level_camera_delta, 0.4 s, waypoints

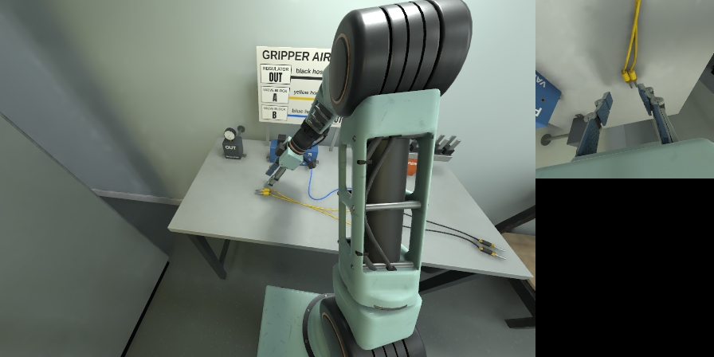R 7 530 486, -48 88 6, -10 1 -99, 58. Base. Camera 608, 0 74 67, 100 0 0

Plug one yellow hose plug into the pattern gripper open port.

R456529501500486500462
